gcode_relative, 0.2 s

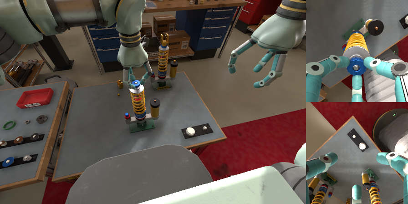R 335 -374 1131, 0 0 -100, -34 94 0, 73, tips 0 -44 146, 39 22 146, -38 22 146. L 473 -41 1047, 0 0 -100, -17 -98 0, 29, tips 0 22 146, 20 -12 146, -20 -11 146. Base. Head -13 50. Camera 100 -20 1367, 62 -15 -77, -23 -97 0

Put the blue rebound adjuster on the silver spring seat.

T1 G91 G1 X0.0 Y0.0 Z0.0 A0.0 B0.0 C0.0 S72.8
T2 G91 G1 X0.2 Y-1.0 Z-2.0 A0.0 B0.0 C0.0 S14.0
